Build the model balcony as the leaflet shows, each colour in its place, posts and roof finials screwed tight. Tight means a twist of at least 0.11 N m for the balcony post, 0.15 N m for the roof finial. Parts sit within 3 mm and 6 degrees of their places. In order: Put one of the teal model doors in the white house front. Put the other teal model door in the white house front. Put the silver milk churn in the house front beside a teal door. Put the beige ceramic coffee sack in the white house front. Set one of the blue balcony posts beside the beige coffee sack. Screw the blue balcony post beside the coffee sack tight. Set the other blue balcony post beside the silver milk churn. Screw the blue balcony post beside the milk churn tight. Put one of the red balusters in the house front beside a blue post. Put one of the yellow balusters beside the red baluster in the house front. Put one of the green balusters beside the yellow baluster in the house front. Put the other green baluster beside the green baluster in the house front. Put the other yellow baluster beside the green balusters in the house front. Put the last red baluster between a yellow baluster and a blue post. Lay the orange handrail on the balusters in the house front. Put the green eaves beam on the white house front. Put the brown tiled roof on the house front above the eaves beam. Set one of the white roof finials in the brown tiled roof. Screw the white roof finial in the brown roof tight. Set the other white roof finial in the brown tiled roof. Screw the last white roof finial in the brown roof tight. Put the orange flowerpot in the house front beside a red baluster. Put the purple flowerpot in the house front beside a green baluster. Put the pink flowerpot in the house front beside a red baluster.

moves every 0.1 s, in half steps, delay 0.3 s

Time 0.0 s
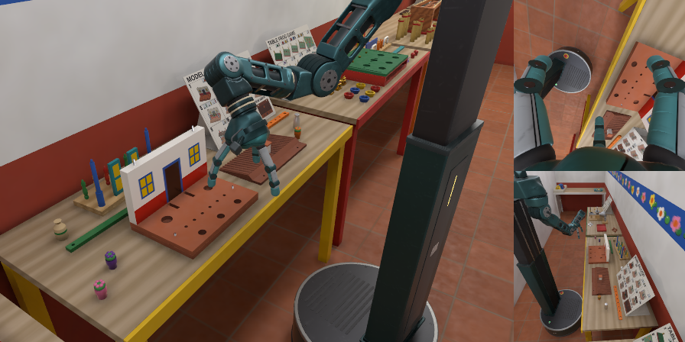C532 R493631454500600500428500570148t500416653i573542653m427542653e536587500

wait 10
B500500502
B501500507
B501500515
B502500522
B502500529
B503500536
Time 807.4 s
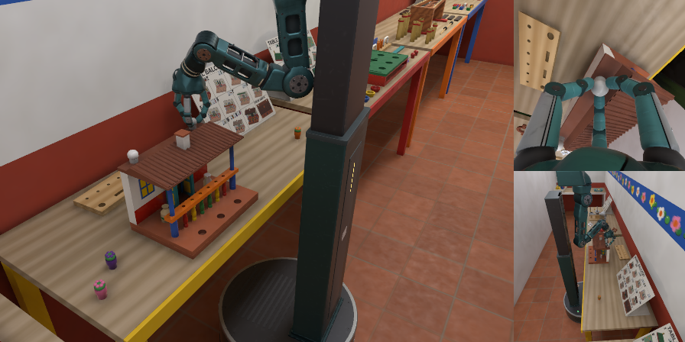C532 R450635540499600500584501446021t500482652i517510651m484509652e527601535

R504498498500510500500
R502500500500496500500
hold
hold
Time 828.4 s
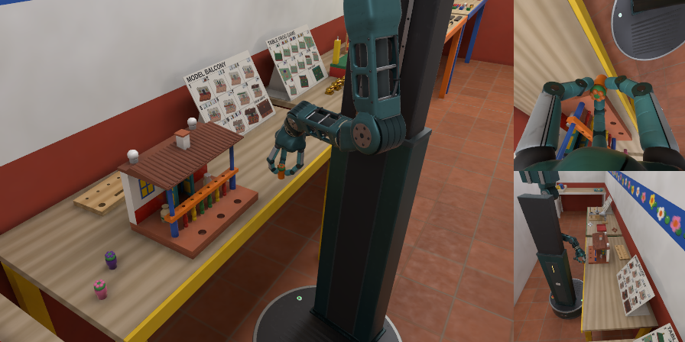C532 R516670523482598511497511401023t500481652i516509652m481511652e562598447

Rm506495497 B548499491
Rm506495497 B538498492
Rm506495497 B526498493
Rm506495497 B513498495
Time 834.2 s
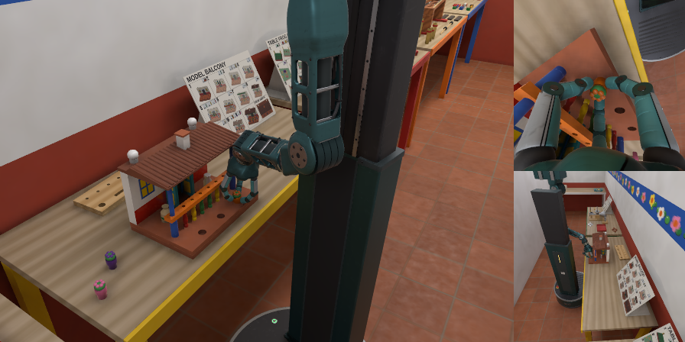C532 R485682507483598510494510401025t500480652i517510652m481511652e528602433

Rt500493500i506504500
hold
Rt500497501m498501501
hold
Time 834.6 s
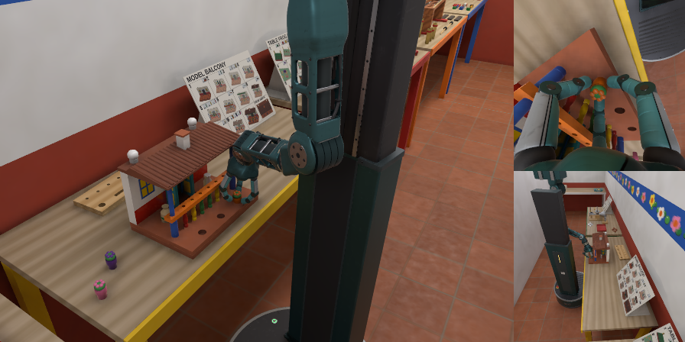C532 R485682507483598510494510401030t500477652i519511652m478512652e528602433

Ri501501500
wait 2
R500490500
R500480500
R504468498
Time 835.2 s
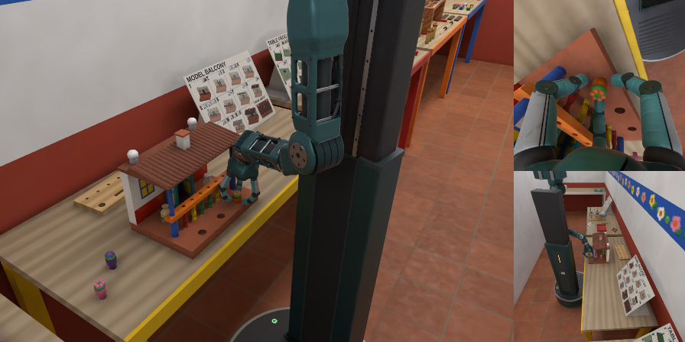C532 R485682507483598510494510401041t500471653i525514652m474515653e528602433

R503460492500498500500
R499458474498490502500
R491464455496484504500
R484480437490480505500
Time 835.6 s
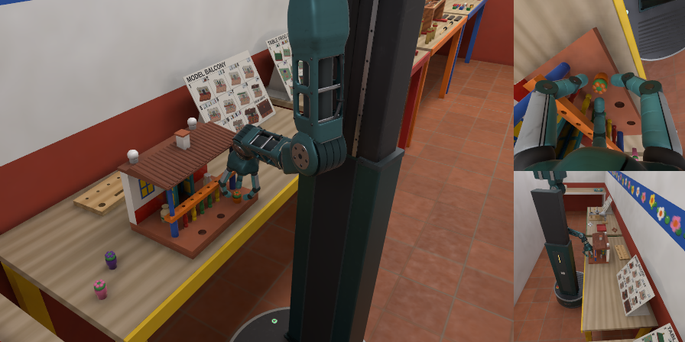C532 R485677507483598511494510401042t500471653i525515652m474515653e528602432

R477494428486478505500
R473502426484478506500
R471506427484480506500
R467506429484480506500
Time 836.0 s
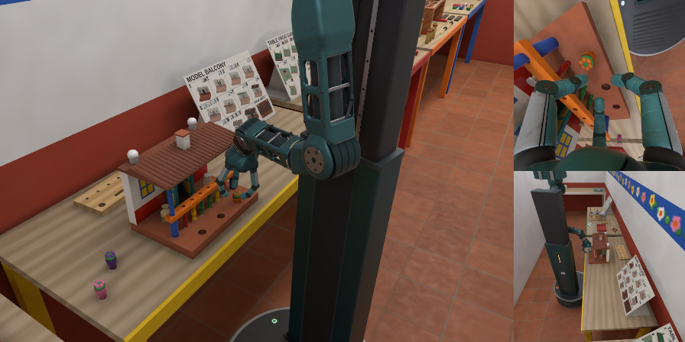C532 R483671496480598504506505400042t500471653i525515652m475515653e534600426

R465504427484480506500
R464504425486482505500
R465504427490482505500
R461504430492482505500
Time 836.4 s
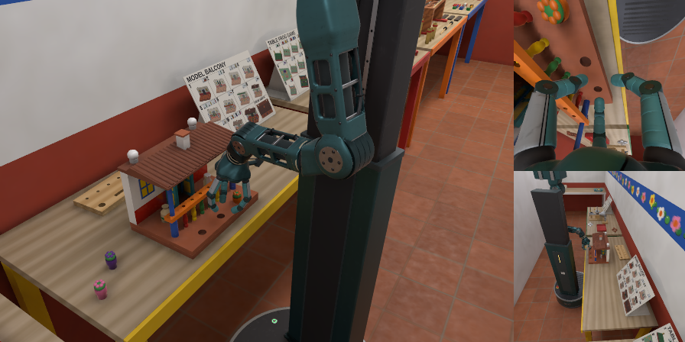C532 R477671482477597491520496402042t500471653i525515652m475515653e540599425

R455506430493482507500
R453506434495482507500
R453504436497484508500
R449506437499486508500
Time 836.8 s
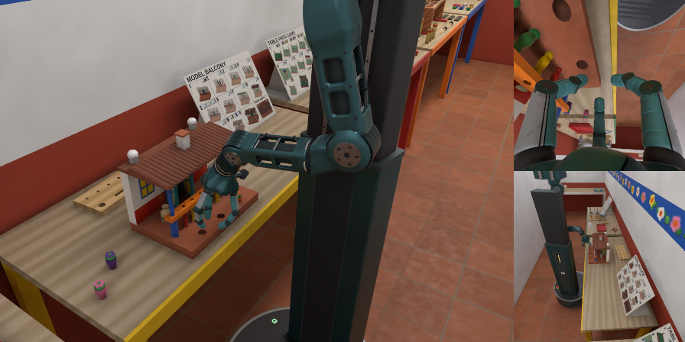C532 R468672463476595480535490407042t500471653i525515652m475515653e545598431

R448508437501486508500
R444508439503486508500
R442510443503488508500
R439512448507490507500
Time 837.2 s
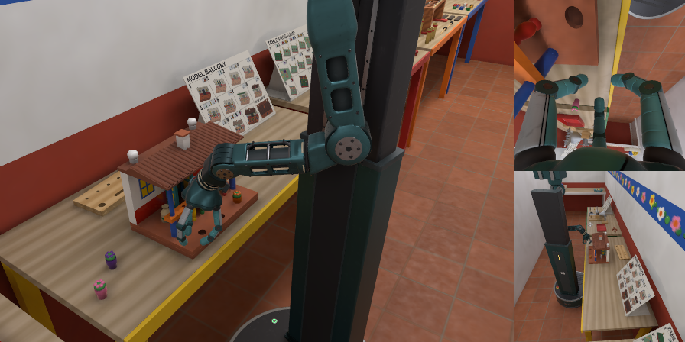C532 R457674449473593476547491412042t500471653i525515652m475515653e545599440

R437512454509492505500
R430510463512494501500
R425506473516498498500
R420502488520502496500
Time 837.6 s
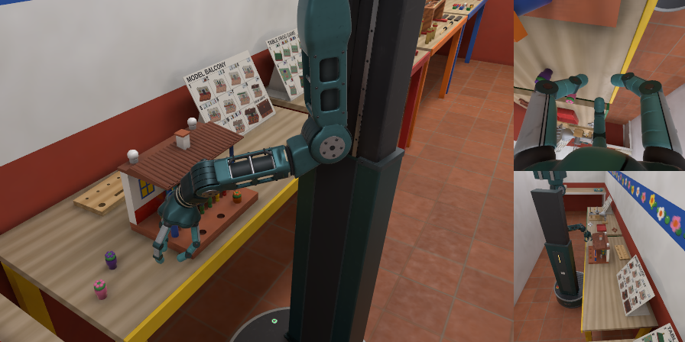C532 R446676439470593478554497416042t500471653i525515652m475515653e535602445

R418496504521504492500
R422488520519506490500
R427484531519506490500
R438484542515504490500
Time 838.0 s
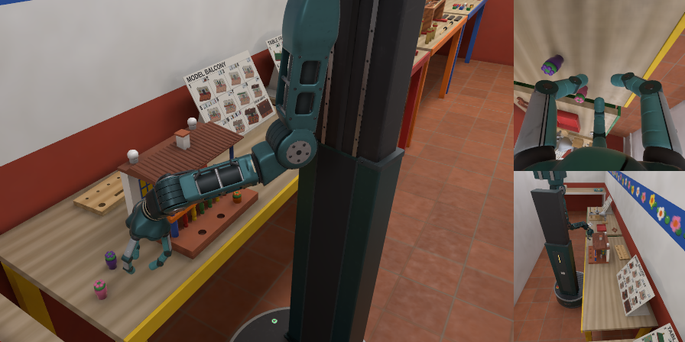C532 R427677433472596490555507417042t500471653i525515652m475515653e516603442

R448486547507502491500
R464496540500496496500
R477504528494492503500
R488510517494494505500
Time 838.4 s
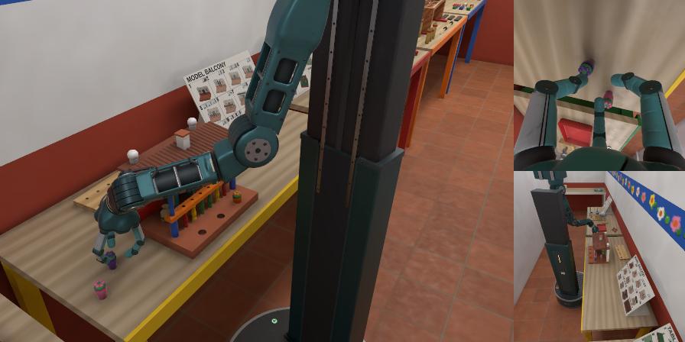C532 R412674441480598503553513416042t500471653i525515652m475515653e496599438

R495512507496496502500
hold
hold
hold
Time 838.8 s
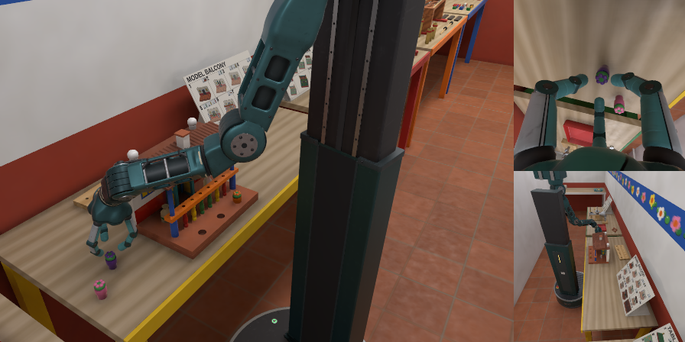C532 R408675446479598499556511418042t500471653i525515652m475515653e491597440

R500500500
hold
R498506500
R498512498
R498522498
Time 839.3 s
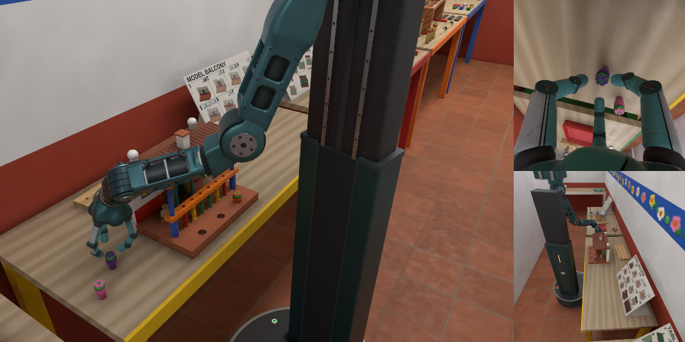C532 R407676446479598498557510418042t500471653i525515652m475515653e491597440

R498528498
R500532500
R500530500
R502524500
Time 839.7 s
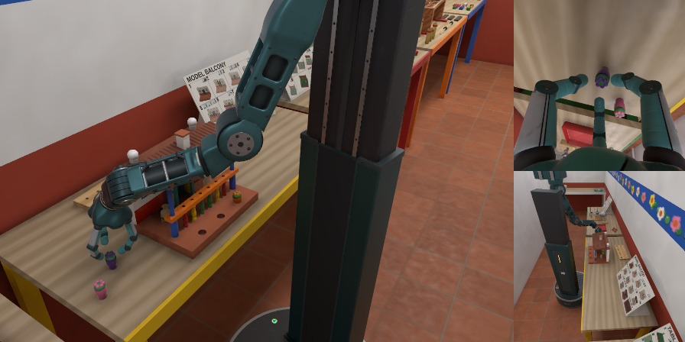C532 R407679446479598498557511418042t500471653i525515652m475515653e489596440

R500516500
hold
hold
hold
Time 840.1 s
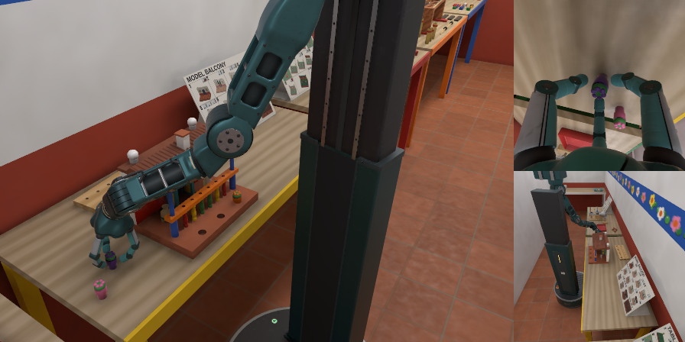C532 R407685446479598498557511418042t500471653i525515652m475515653e484594439

Rt500506500i496498500m505497500
hold
Rt500506500i496498500m505497500
Rt500506500i496498500m505497500
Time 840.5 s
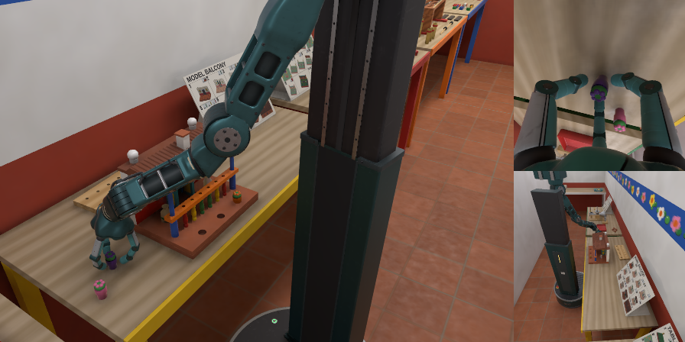C532 R407686446479598498557511418041t500471653i525515652m475515653e483594439

Rt500506500i496498500m505497500
Rt500506500i496498500m505497500
Rt500501499i496498500m501499499
Rt500503498i498499499m504498498
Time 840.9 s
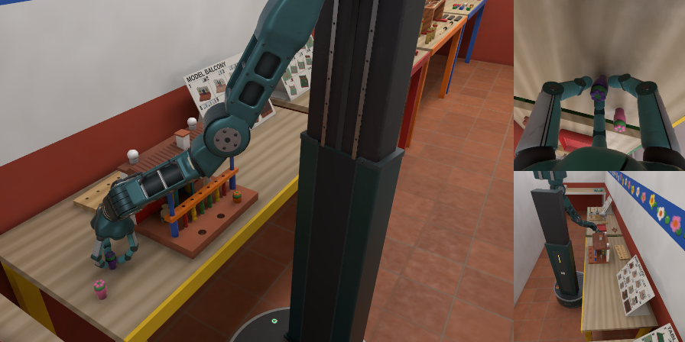C532 R407686446479598498557511418027t500480653i520512652m481511653e483594439

Rt500506497i494497497m508495496
Rt500508497i493496496m510494496
Rm509495496
hold
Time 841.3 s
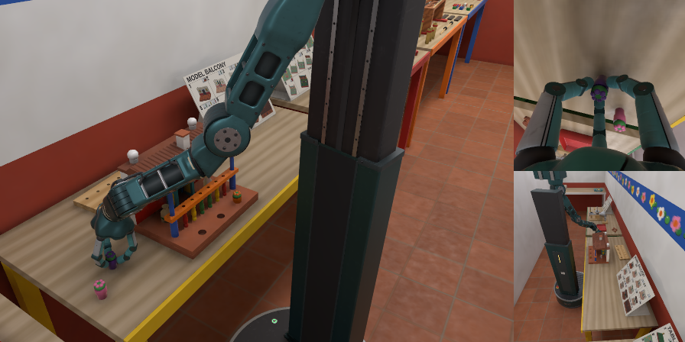C532 R407686446479598498557511418024t500481653i519511653m482510653e483594439

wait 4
R500496500
R500490500
R502482500500502500500
R504474498502506502500
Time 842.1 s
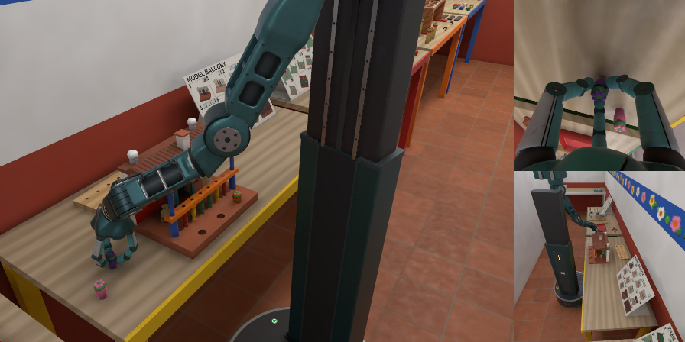C532 R407686446479598498557511418022t500482652i518511652m483510653e483594439

R504474498504516504500
R510480495506526503500
R527488491507530507500
R545494487505528512500
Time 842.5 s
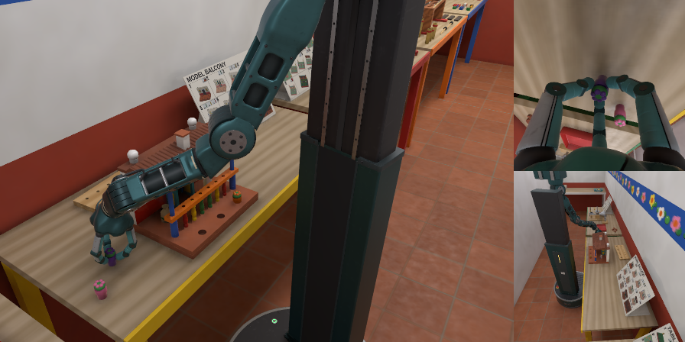C532 R407683446478598499555511417022t500482652i518511652m483510653e486595439

R561500488501516512500
R571502489497506510500t500508497i491495496m510494495
R577504490495500507500t500509496i490494495m511493494
R576502492494496503500m512493494
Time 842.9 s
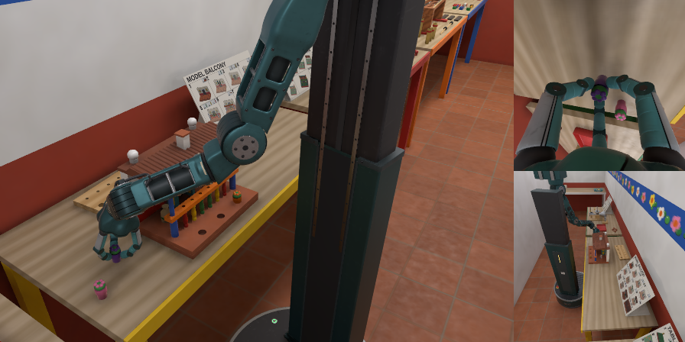C532 R413679445474596508536518408022t500482652i518511652m483510653e492598437

R574498497496498502500t500508497i491495496m510494495
R575494505500502502500t500507497i493496497m509495496
R574492515502508500500i491495496m510494495
R569490523504516500500t500509497i490494496m511493495
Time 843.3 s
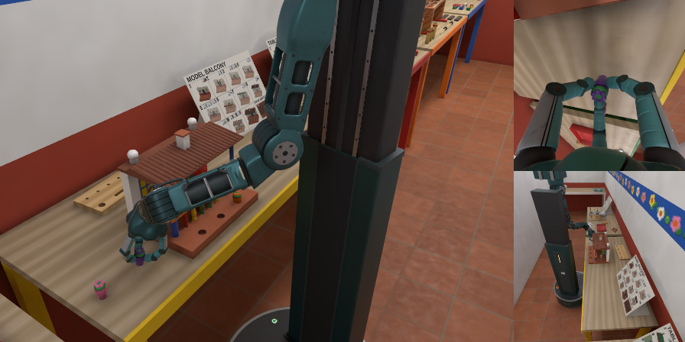C532 R429680442468595506534517407022t500482652i518510652m483510652e511602440

R562488534508524499500t500509496i490494495
R555486543510526499500
R548486554510528499500m512493494
R542490562508528497500t500507497i491495496m510494495
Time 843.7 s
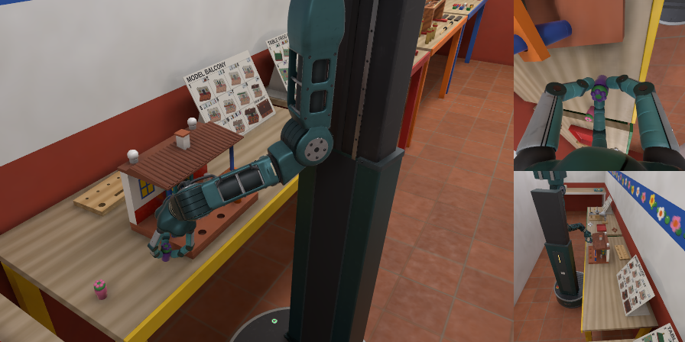C532 R443678444468594508529518406022t500482652i518510652m483510652e526603445

R537494565504522496500t500506498i493496497m509495496
R535496567499518494500
R537498567495512494500t500507497
R536500563491506495500t500508496i491495496m510494495
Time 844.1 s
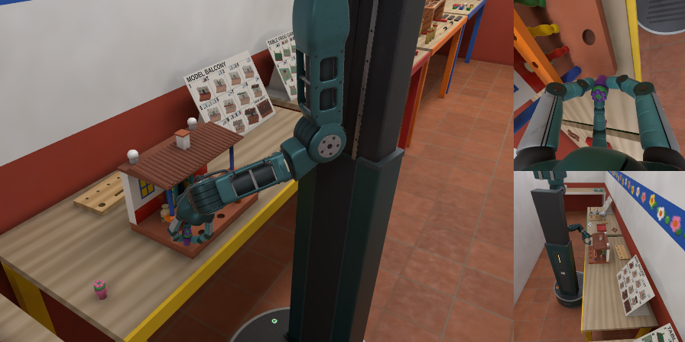C532 R456675457472594521508524403022t500482652i518510652m483510653e532602447

R536500559492502497500t500509496i490495495m511493494
R532498555492502499500i490494495m512493494
R529498549494500499500
R524498544496500500500
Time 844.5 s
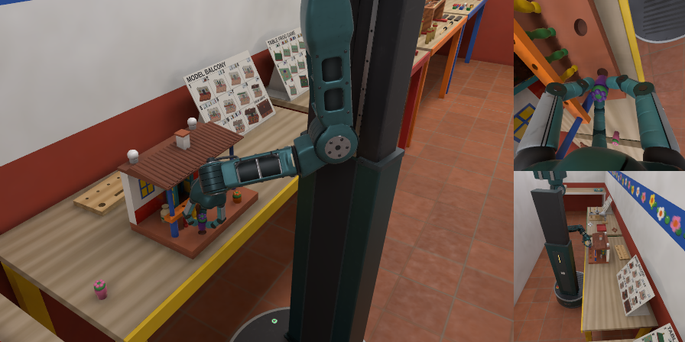C532 R464675471478596520500520402022t500482653i518510652m483510653e539601444

R522500540496502498500t500507497i491495496m510494496
R518504538496504496500t500506498i493496497m508495497
R509510531495506494500m508495496
R504514524495508492500t500506497
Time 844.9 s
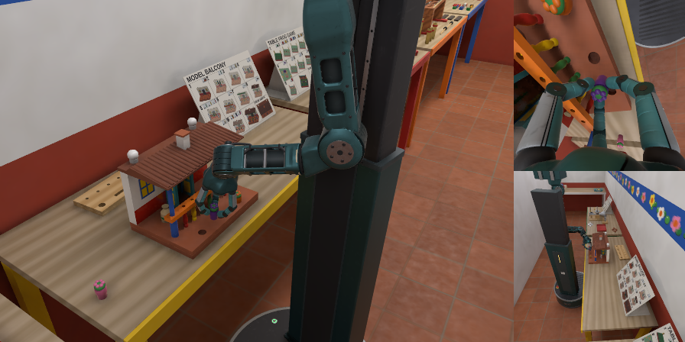C532 R470675481479597515500515401022t500482652i518510652m483510652e542600436

R499514514495506494500
R499512506498504496500
R500506502
hold
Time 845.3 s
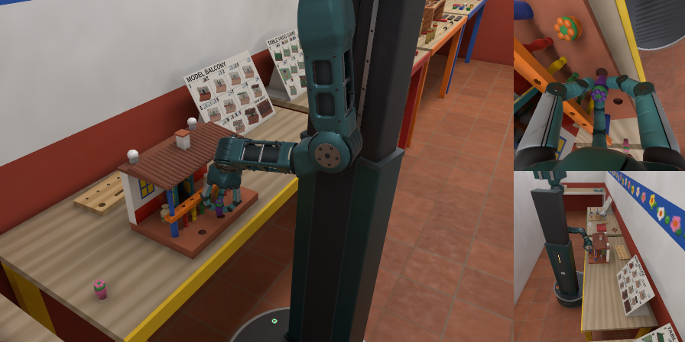C532 R473676488482598511497511401022t500482653i518510652m483510653e537601434

hold
R502504500
R502506500
R502504500
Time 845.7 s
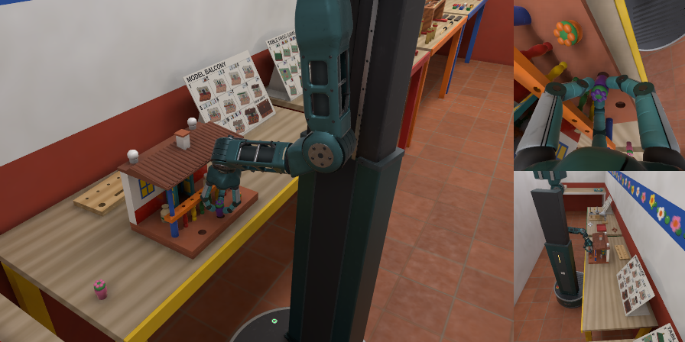C532 R473678490485598510494509401022t500482652i518510652m483510652e535601435

hold
hold
R502502500
hold
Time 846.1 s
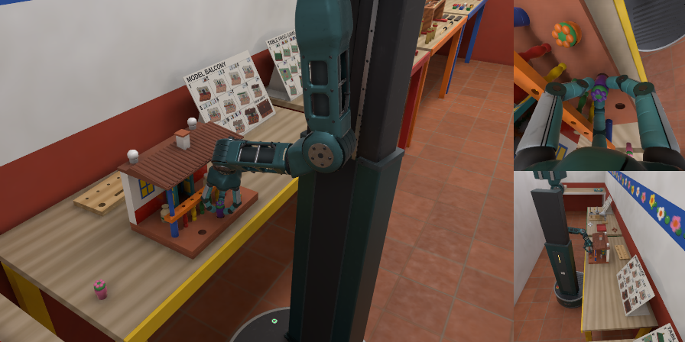C532 R473679490485598510494509401022t500482652i518510652m483510652e535601435

R500504500
R500504500
R500504500
R500504500
R500504500
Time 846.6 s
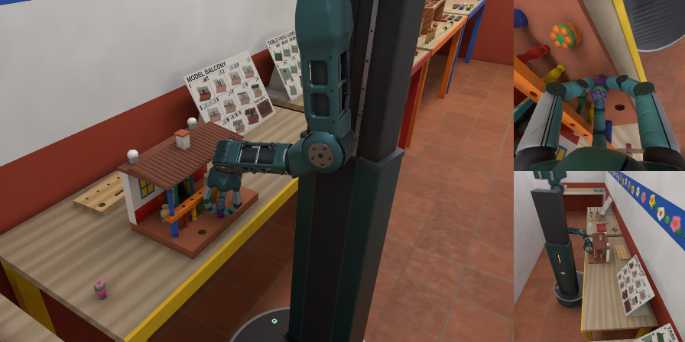C532 R473680490485598510494509401022t500482652i518510652m483510652e535601435

R500506500
hold
R498504500
R500504500
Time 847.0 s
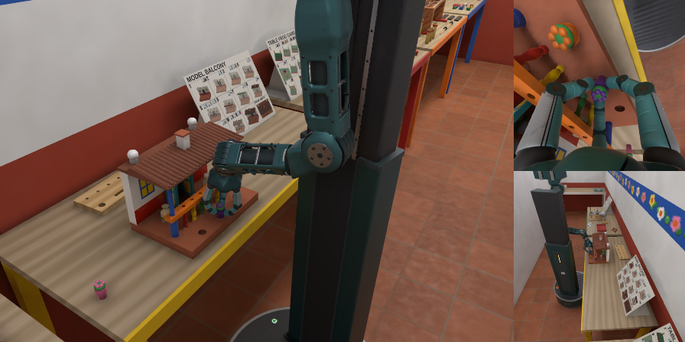C532 R473681490485598510494509401022t500482652i518510652m483510652e534601435

R500506500
R502506500
R500504500
R500504500
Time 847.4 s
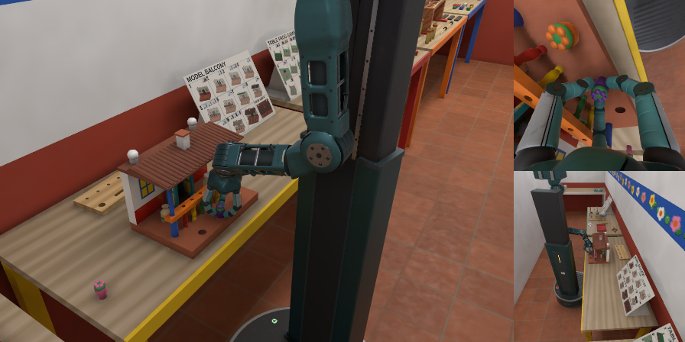C532 R473682490485598510494509401022t500482652i518510652m483510652e534601436

R500504500
R500500500
Rt500507497i491496496m509494496
Rm509494496
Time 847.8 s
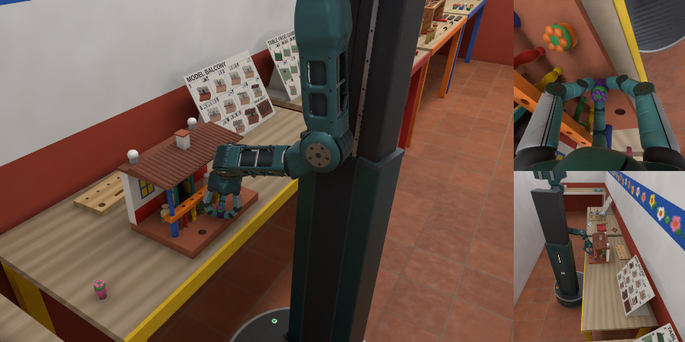C532 R473683490485598510494509401022t500482652i518510652m483510652e533601436

Rm509494496
Rm509494496
hold
Ri492496496m509494496
Rt500503499i496498498m504497498
Rt500499500i500500501m500500501
Ri501500500m499501500
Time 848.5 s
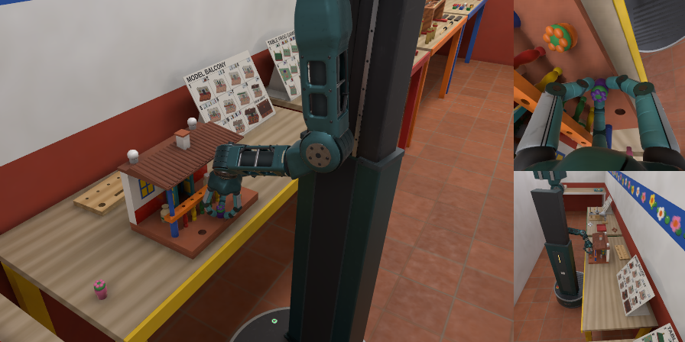C532 R473683490485598510494509401022t500482652i518510652m483510652e533601436

Rt500498500i501501500m499501500
Ri502501499m498501499
Rt500497500i503502500m497502500
Rt500495500i504502500m497502500
Rt500495500i502501501
hold
Rt500499500
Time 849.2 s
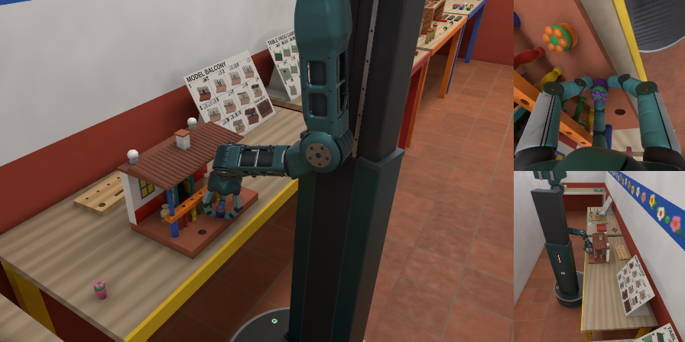C532 R473683490485598510494509401028t500479653i520512652m480512653e534601436

R500498500t500496500i503502500m497502500
R500496500i504502500
hold
Ri501501500
hold
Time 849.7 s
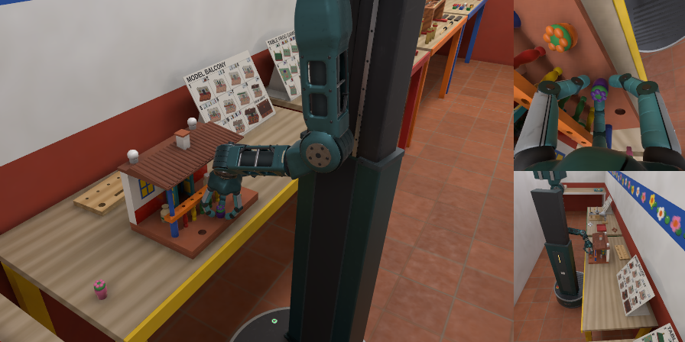C532 R473683490485598510494509401035t500474653i522513652m478513653e534601436

hold
R502492500
R502482500500500502500
R504468498502500504500
R503456494505498506500
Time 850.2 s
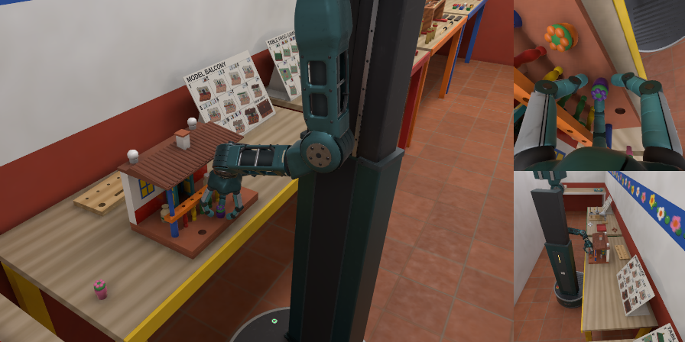C532 R473682490485598510494509401042t500471653i526515652m475515653e534601436

R496456476505488508500
R485466455505476506500
R478484438498470502500
R473498428492468501500
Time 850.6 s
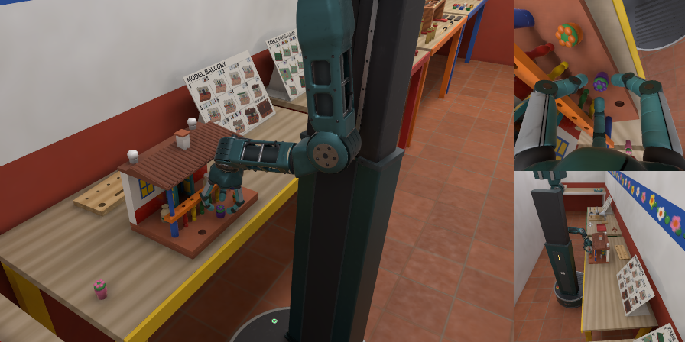C532 R474677490483598511494511401042t500471653i526515652m475515653e538600433

R470506425488468499500
R472510420486466499500
R470512421486466499500
R468512423486468499500
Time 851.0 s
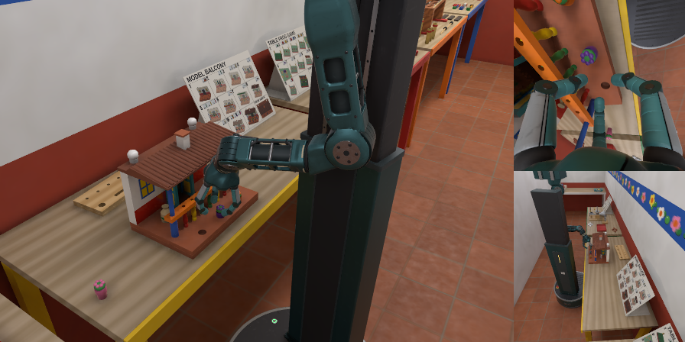C532 R470671477478597507515511402042t500471653i526515652m475515653e545599435

R463512427490468503500
R457514430494470505500
R451516434497472506500
R446516439497474508500
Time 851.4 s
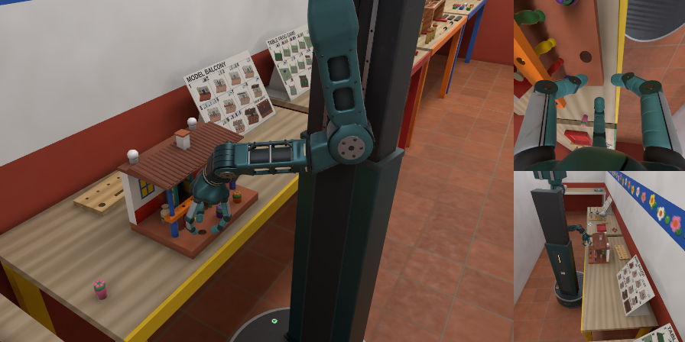C532 R463673459479597493538501408042t500471653i526515652m475515653e545599441

R442516443499476508500
R439512448501478508500
R435506450503480508500
R431502455503482506500
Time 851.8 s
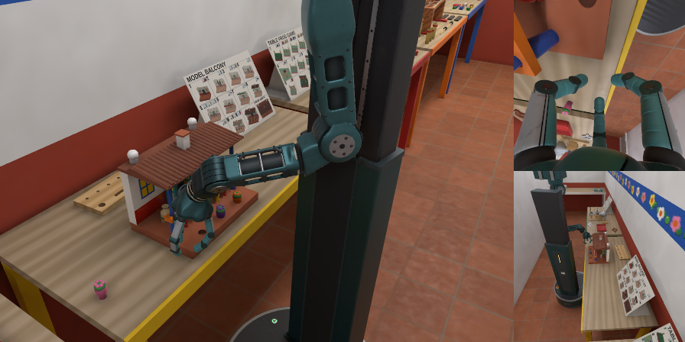C532 R453677445477596486557502418042t500471653i526515652m475515653e539601445

R429498457504484504500
R426496461504484502500
R424492465504484500500
R423488470506484499500
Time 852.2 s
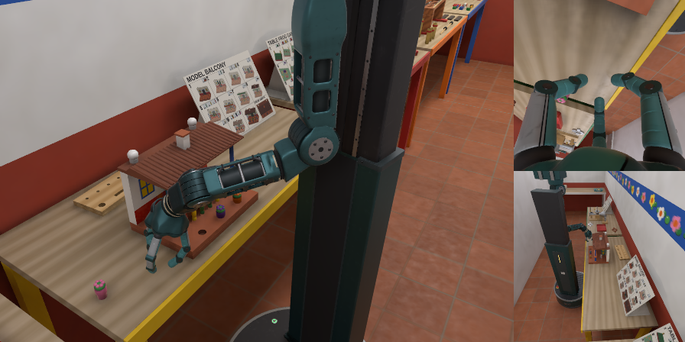C532 R440678435474595484568506427042t500471653i526515652m475515653e526603444

R425486473508484499500
R428484479508482497500
R442490486508482497500
R459498492506482497500
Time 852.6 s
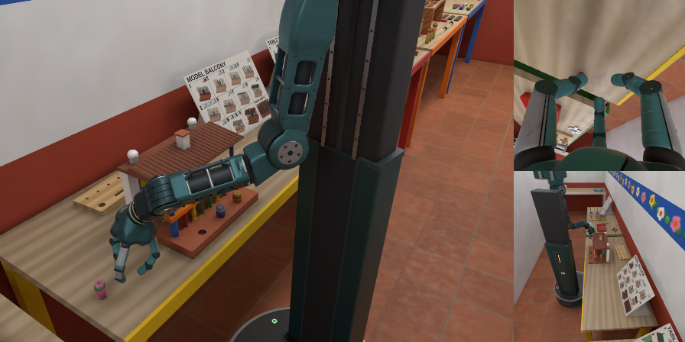C532 R422677426476596485577509437042t500471653i526515652m475515653e510602440

R480506496504486500500
R492508499502492500500
hold
hold
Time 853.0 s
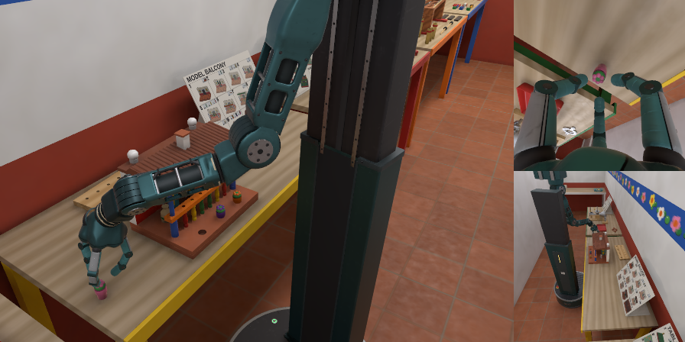C532 R409675422480597487585511449042t500471653i526515652m475515653e496599437

R500500500
hold
R500502500
R500506500
R500512498
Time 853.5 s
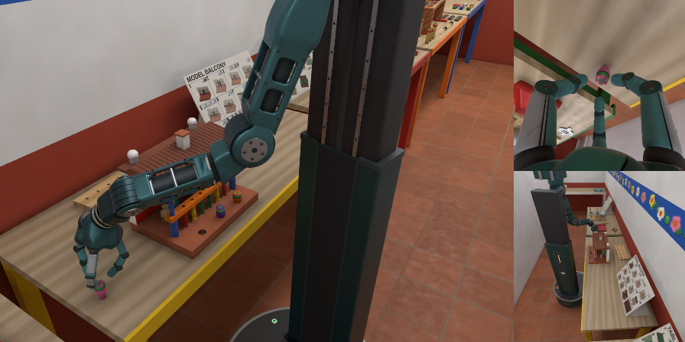C532 R408676422481597487587511452042t500471653i526515652m475515653e494598436

R500522498
R498528498
R498530498
R500530500
